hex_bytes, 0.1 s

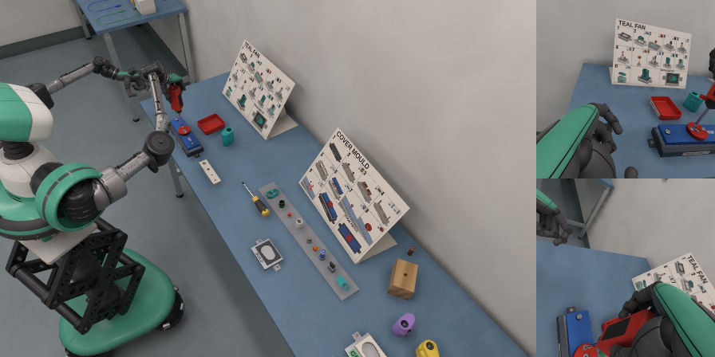R -396 999 1267, 6 100 -2, 22 1 98, 35, tips 13 20 124, 21 69 125, 3 71 125, -13 69 121, -27 88 110. L -574 1095 1400, 48 68 -56, -76 0 -65, 30, tips 16 -16 107, 16 -78 108, 6 -43 74, -10 -40 66, -22 -39 59. Base. Camera 1237, 1 77 63, 100 -1 0

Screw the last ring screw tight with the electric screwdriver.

800800800800800800CBE8107F580B800800800800800800800800800800800800800800800800800800B07800800800800800800800800800800800800800800800800800800
